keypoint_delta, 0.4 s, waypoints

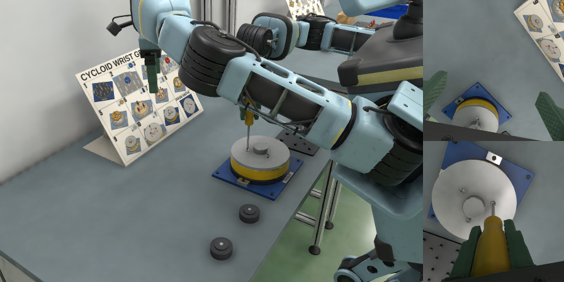R 102 502 908, -1 100 1, -100 0 -7, 27. L -144 385 889, 0 100 0, -7 0 100, 110. Base. Camera 688, 0 54 84, 100 0 0

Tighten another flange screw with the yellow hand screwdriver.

R499499502474501499528501498 L498501501501501499501500499 B500500500
